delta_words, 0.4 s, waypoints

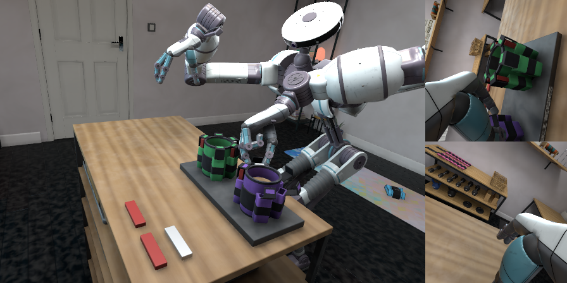R -110 204 1059, 0 100 0, -94 0 -33, 119, tips 21 -13 152, 30 130 154, 6 130 155. L 161 345 710, 1 82 -58, 100 0 2, 16, tips 21 -33 154, 23 -83 155, 9 -56 79. Camera 463, 4 39 92, 100 -10 0

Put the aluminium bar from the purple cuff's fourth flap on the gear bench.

R right 0 L right 0 open 7t500506500i499494500m499501512
